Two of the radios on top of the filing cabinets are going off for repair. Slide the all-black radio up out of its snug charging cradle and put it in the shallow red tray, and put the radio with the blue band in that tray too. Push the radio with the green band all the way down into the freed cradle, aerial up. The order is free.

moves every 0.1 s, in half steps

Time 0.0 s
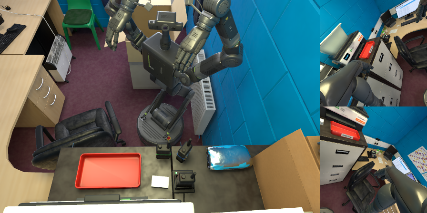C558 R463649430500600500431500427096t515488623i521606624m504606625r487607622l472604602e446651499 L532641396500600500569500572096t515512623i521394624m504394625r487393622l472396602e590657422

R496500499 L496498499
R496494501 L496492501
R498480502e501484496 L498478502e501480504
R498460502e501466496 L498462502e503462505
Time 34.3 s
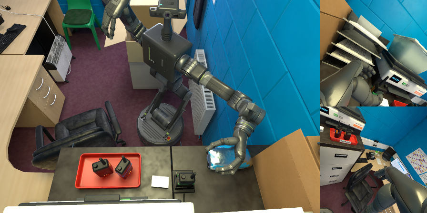C558 R463633430500600500431500427096t515488623i521606624m504606625r487607622l472604602e446635499 L552657299408526470471506595058t515490624i521417625m504417625r487416621l472414609e609704387

hold
hold
hold
hold
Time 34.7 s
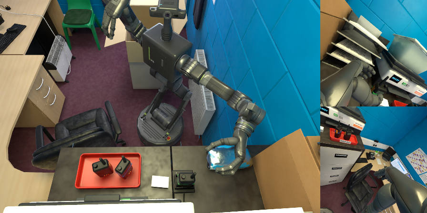C558 R463633430500600500431500427096t515488623i521606624m504606625r487607622l472604602e446635499 L552657299408526470471506595058t515490624i521417625m504417625r487416621l472414609e609704387

done
